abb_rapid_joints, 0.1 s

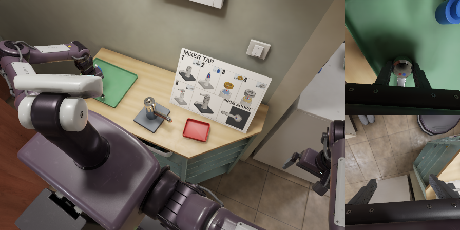R joints 2 118 -3 105 -81 27 106, 379 -482 326, 0 0 -100, 0 100 0, 110. L joints 89 75 -127 81 -53 5 -13, 395 520 20, -1 0 -100, 94 -35 -1, 41. Torso joints 849. Base. Camera 12 -248 1052, 39 28 -88, 55 -84 -2
T_ROB_R: MoveAbsJ [2.2,118.4,-3.4,104.9,-81.3,27.1,105.6], vmax, fine, tool0;
T_ROB_R: g_MoveTo 110.0;
T_ROB_L: MoveAbsJ [89.1,74.7,-127.2,81.1,-52.5,5.4,-12.6], vmax, fine, tool0;
T_ROB_L: g_MoveTo 41.2;
Set_torso [849.5];
Set_base [0.0,0.0,0.0];

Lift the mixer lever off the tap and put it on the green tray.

T_ROB_R: MoveAbsJ [2.1,118.4,-3.3,104.9,-81.2,27.2,105.7], vmax, fine, tool0;
T_ROB_L: MoveAbsJ [89.0,74.7,-127.2,81.2,-52.4,5.4,-12.4], vmax, fine, tool0;
T_ROB_L: g_MoveTo 62.1;
